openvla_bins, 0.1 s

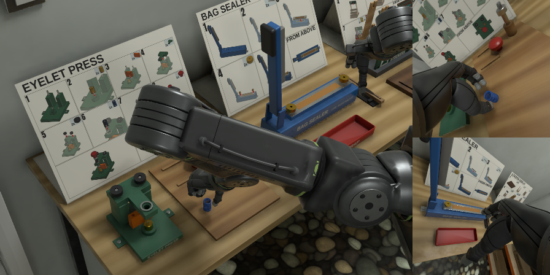R 331 -133 1118, -1 73 68, -5 -68 73, 81, tips 13 -10 103, 18 89 104, 3 89 105, -11 90 102, -24 88 86. L 3 135 1156, -1 74 68, 74 46 -49, 33, tips 13 -17 104, 20 -62 105, 5 -62 105, -8 -34 56, -18 -33 50. Base. Camera 939, 1 -73 -68

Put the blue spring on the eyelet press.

128 128 128 128 128 128 255 128 128 128 128 128 128 128 128 128 128 128 128 128 128 128 128 130 130 128 128 128 103 128 128 128 128 128 128 128 128 128 128 128 128 128 128 128 128 128 128
